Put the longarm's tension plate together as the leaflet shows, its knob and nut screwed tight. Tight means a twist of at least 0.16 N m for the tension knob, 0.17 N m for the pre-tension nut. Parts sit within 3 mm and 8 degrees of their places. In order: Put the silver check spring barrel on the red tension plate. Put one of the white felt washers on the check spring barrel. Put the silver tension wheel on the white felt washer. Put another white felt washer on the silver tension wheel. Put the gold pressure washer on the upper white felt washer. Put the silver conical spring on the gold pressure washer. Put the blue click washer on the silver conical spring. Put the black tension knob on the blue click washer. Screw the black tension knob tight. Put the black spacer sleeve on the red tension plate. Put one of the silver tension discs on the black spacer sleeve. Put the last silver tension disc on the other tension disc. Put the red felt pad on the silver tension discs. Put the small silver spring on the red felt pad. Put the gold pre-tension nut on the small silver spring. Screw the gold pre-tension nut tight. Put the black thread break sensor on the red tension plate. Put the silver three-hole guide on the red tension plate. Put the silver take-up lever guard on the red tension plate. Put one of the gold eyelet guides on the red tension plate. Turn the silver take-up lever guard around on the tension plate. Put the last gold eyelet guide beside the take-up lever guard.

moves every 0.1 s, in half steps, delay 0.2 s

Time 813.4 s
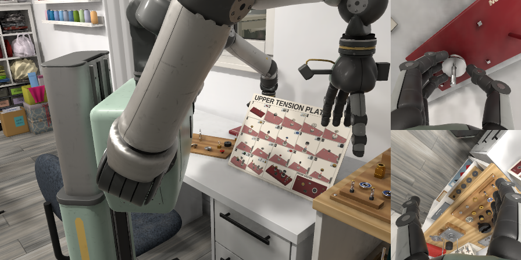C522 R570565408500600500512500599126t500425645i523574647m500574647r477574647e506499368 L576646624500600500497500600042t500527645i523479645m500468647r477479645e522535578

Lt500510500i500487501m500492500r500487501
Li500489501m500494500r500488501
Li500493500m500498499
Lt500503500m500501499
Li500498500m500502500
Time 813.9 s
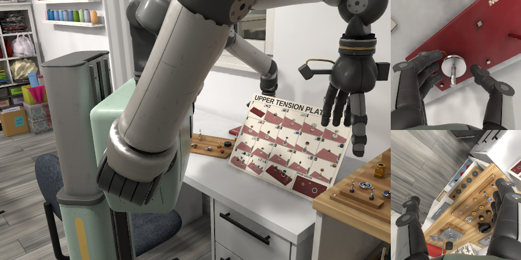C522 R570565408500600500512500599126t500425645i523574647m500574647r477574647e506499368 L576646624500600500497500600057t500535645i523467646m500461647r477467646e522535578

Lm500502500
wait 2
L498488498
L498478498
L498466498
L496458498
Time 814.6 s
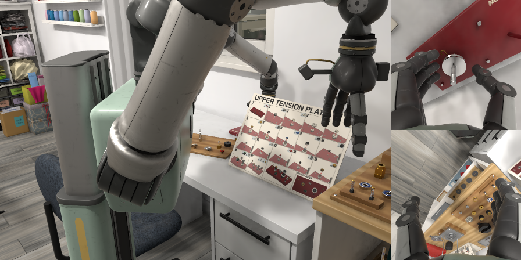C522 R570565408500600500512500599126t500425645i523574647m500574647r477574647e506499368 L577644624500600500497500600058t500538645i523463646m500463647r477464646e522535578

L492450496
L482446497
L460456491500498500500
L440474488500496500500
L423486485500494500500e444466498
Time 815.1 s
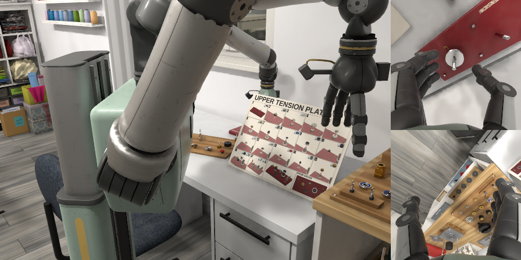C522 R570565408500600500512500599126t500425645i523574647m500574647r477574647e506499368 L574633624500600500497500600058t500538645i523463646m500463647r477464646e518528575

L415494483500494500500e438466496
L411498481500494500500
L413500479500494500500
L413500475500494502500
L415498473500494502500
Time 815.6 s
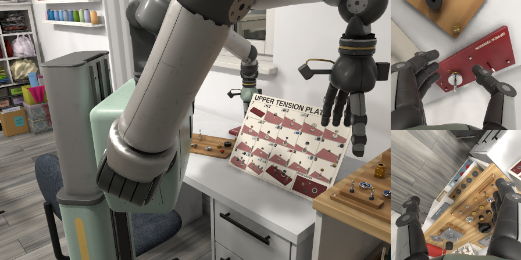C522 R570565408500600500512500599126t500425645i523574647m500574647r477574647e506499368 L553631620501600500491500600058t500538645i523463646m500463647r477464646e501519575

L417498469e436482490
L419498467e418496499
L419500467e404512507
L417504465e398522507
L419504465e400528503
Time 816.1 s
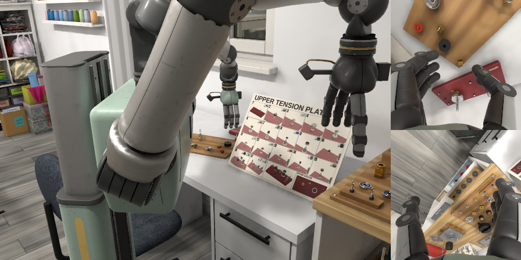C522 R570565408500600500512500599126t500425645i523574647m500574647r477574647e506499368 L530631612501600501488499599058t500538645i523463646m500463647r477464646e481514573

L419502465e398534499
L419500463e398540493
L421502463e406542487
L433504468e427530480
L443504476e439530484
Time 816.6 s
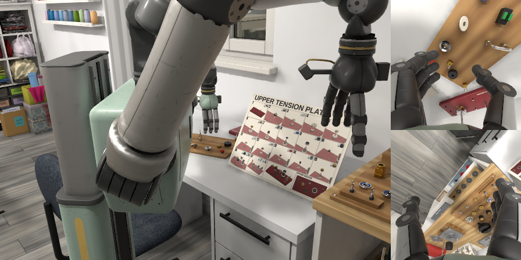C522 R570565408500600500512500599126t500425645i523574647m500574647r477574647e506499368 L508632603501600501488500599058t500538645i523463646m500463647r477464646e451522573

L451508480e432562496
L461524481e444570506
L472538487e470550509
L482542493
L494540498
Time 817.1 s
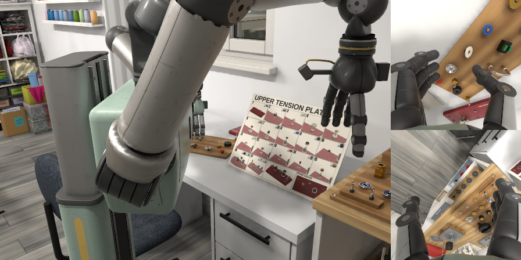C522 R570565408500600500512500599126t500425645i523574647m500574647r477574647e506500369 L495637597500600500488500599058t500538645i523463646m500463647r477464646e432535570

L500530498
L500520498
L498508500
hold
L498498498
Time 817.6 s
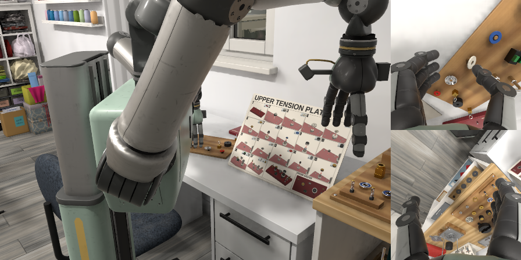C522 R570565408500600500512500599126t500425645i523574647m500574647r477574647e506499368 L494645597500600500488500599058t500538645i523463646m500463647r477464646e432540573

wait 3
L500500498
L500500496
L502502494
L502506492
L500506492
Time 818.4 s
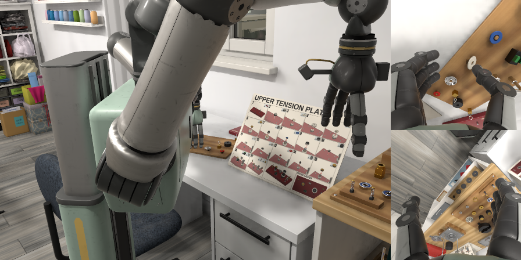C522 R570565408500600500512500599126t500425645i523574647m500574647r477574647e506499368 L494646596500600500488500599058t500538645i523463646m500463647r477464646e432541573

L500502494
hold
hold
hold
L498500498
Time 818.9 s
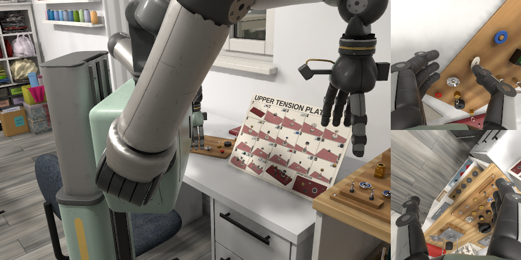C522 R570565408500600500512500599126t500425645i523574647m500574647r477574647e506499368 L495647595500600500488500599058t500538645i523463646m500463647r477464646e432541574

L498502496
L498504494
L500504494
L500502494
L500500494
L500500494
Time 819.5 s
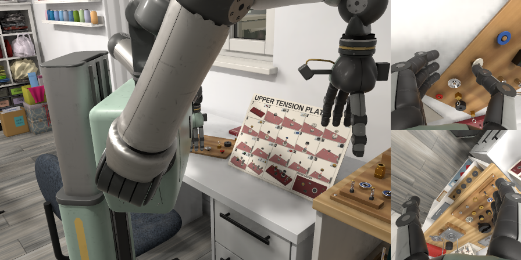C522 R570565408500600500512500599126t500425645i523574647m500574647r477574647e506499368 L495648594500600500488500599058t500538645i523463646m500463647r477464646e432542574

L500500494
L498500494
hold
L498498496
hold
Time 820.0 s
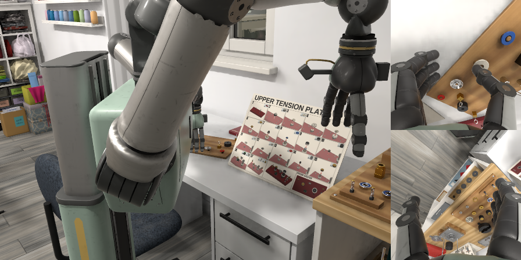C522 R570565408500600500512500599126t500425645i523574647m500574647r477574647e506499368 L495649593500600500488500599058t500538645i523463646m500463647r477464646e432542574

hold
hold
hold
L498498496
L498498492
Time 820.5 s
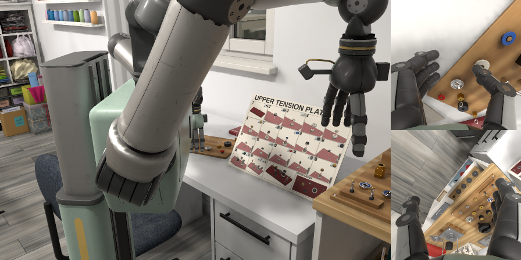C522 R570565408500600500512500599126t500425645i523574647m500574647r477574647e506499368 L495649593500600500488500599058t500538645i523463646m500463647r477464646e432542574

L500498492
L500498494
L498498494
hold
hold
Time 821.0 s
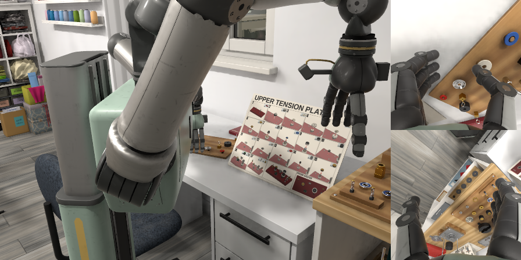C522 R570565408500600500512500599126t500425645i523574647m500574647r477574647e506499368 L495649591500600500488500599058t500538645i523463646m500463647r477464646e432542574

hold
L500498502
L500498504
L498498504
L496498504
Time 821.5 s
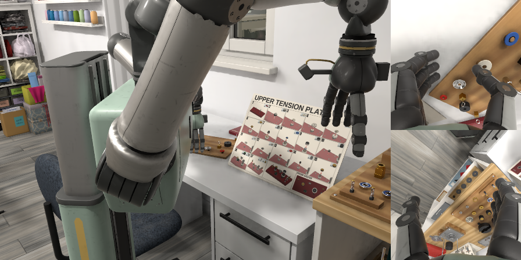C522 R570565408500600500512500599126t500425645i523574647m500574647r477574647e506499368 L495649592500600500488500599058t500538645i523463646m500463647r477464646e432542574

L496498506
L496498506
L498500504
hold
L498500500
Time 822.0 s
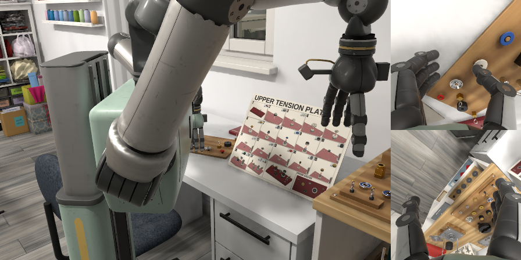C522 R570565408500600500512500599126t500425645i523574647m500574647r477574647e506499368 L495649593500600500488500599058t500538645i523463646m500463647r477464646e432542574

L498502498
hold
Lt500501500
hold
hold
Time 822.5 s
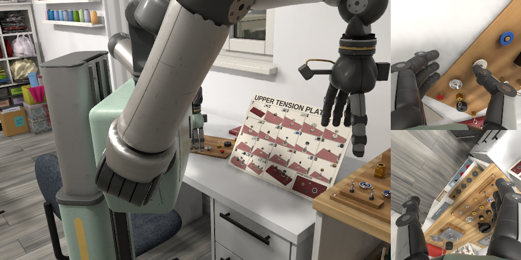C522 R570565408500600500512500599126t500425645i523574647m500574647r477574647e506499368 L495649594500600501488499599058t500538645i523463646m500463647r477464646e432542574

hold
hold
L498502496
L498502494
L498500494t500500501
L498502492
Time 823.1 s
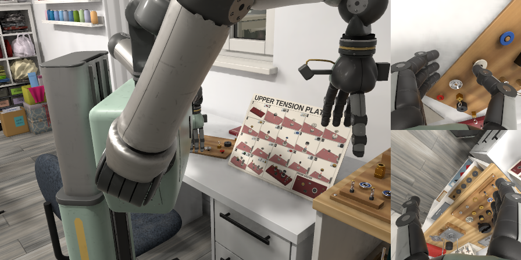C522 R570565408500600500512500599126t500425645i523574647m500574647r477574647e506499369 L495649593500600501488499599059t500539645i523463646m500463647r477464646e432542574

L498502492
hold
L498502494t500497500
hold
hold
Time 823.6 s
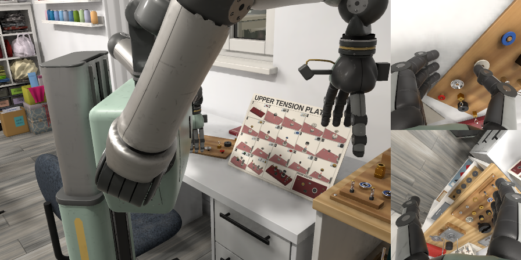C522 R570565408500600500512500599126t500425645i523574647m500574647r477574647e506499369 L495649593500600501488499599061t500541645i523463646m500463647r477464646e432542574

Lt500496500
Lt500496500
Lt500496500
hold
Lt500496500
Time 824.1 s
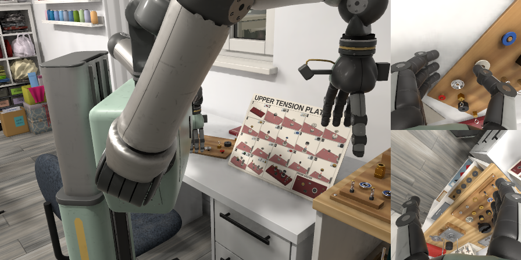C522 R570565408500600500512500599126t500425645i523574647m500574647r477574647e506499369 L495649592500600501488499599059t500540645i523463646m500463647r477464646e432542574

hold
Lt500501500
Le496508500
L498496502t500502500
L498494504t500502500
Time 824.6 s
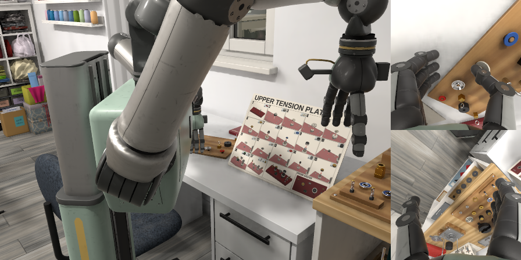C522 R570565408500600500512500599126t500425645i523574647m500574647r477574647e506499369 L495649592500600500488500599056t500536645i523463646m500463647r477464646e432542574

L498494504
L498494504
L498494502t500502500
L498492500t500501500
L498492500
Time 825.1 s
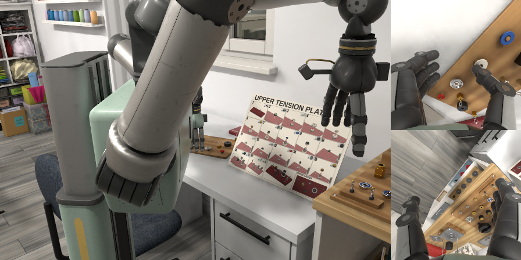C522 R570565408500600500512500599126t500425645i523574647m500574647r477574647e506500369 L495648593500600500488500599058t500538645i523463646m500463647r477464646e432542574

L498490502
L498488504
L498490506
L498492506
L496494510
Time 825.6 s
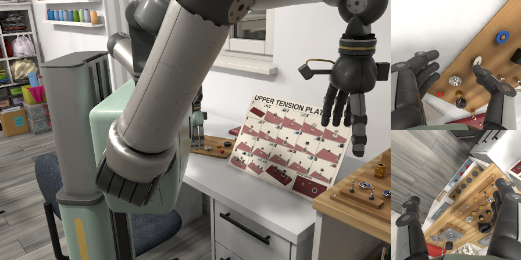C522 R570565408500600500512500599126t500425645i523574647m500574647r477574647e506500369 L495646594500600500488500599058t500539645i523463646m500463647r477464646e432541574

L497492518
L495490526
L493488532
L493488532
L493490526
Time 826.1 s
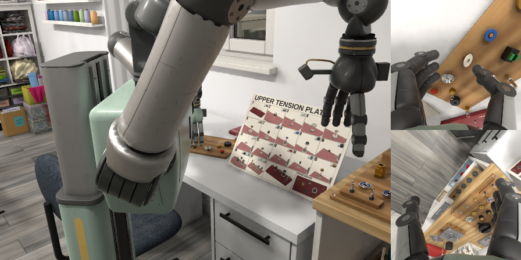C522 R570565408500600500512500599126t500425645i523574647m500574647r477574647e506500369 L494644600500600500488500599058t500539645i523463646m500463647r477464646e432540574

L495492520
L496494514
L498496506
hold
hold
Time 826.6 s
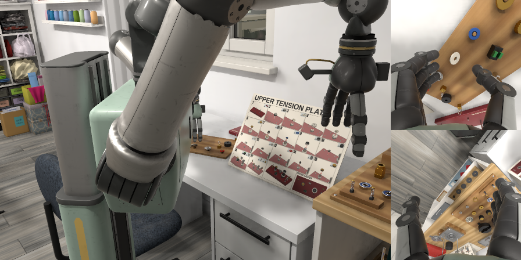C522 R570565408500600500512500599126t500425645i523574647m500574647r477574647e506500369 L493642606500600500488500599058t500539645i523463646m500463647r477464646e434539574

hold
Lt500503501i500495501m500498501r500495501
Lt500512503i500478502m500488503r500480501
Lt500523503i500458497m500475502r500460497
Lt500532499i500450487m500469499r500452490
Lt500524498i500458482m500476497r500456483
Li500478488r500475487
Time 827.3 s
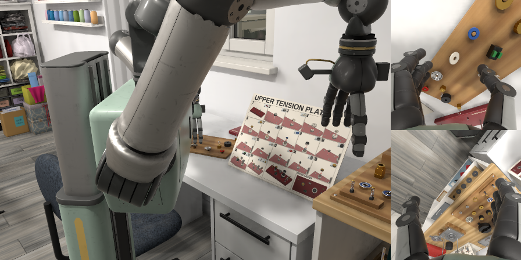C522 R570565408500600500512500599126t500425645i523574647m500574647r477574647e506500369 L493642606500600500488500599091t500554648i523432647m500445650r477434647e434539574

Lt500508498i500490493r500486490
Li500494495
Lm500500499
Lt500497499m500504500
Lt500493499m500507500
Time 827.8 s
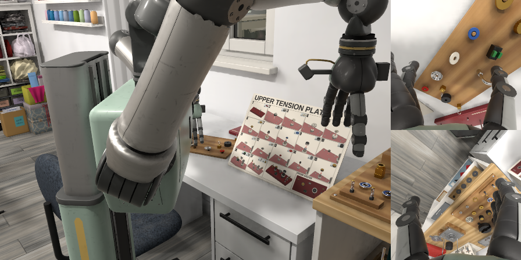C522 R570565408500600500512500599126t500425645i523574647m500574647r477574647e506500369 L493642606500600500488500599126t500574645i523399631m500427647r477398630e434539574

Lt500490499m500509500
Lt500490500m500510500
Lt500491500m500510500
Lt500493500m500511500
Lt500494500m500511500
Lt500494500m500511500
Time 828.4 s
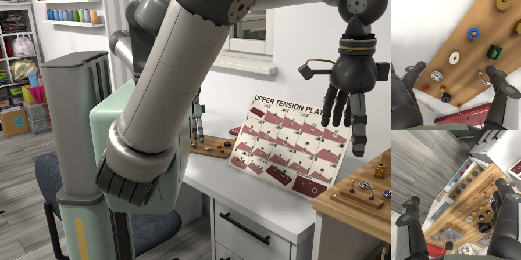C522 R570565408500600500512500599126t500425645i523574647m500574647r477574647e506500369 L493642606500600500488500599104t500562645i523398629m500441647r477398630e434539574

Lt500493499m500511496
Lt500492500m500511492
Lt500492500m500511488
Lt500491498m500510488
Lt500491495m500510492
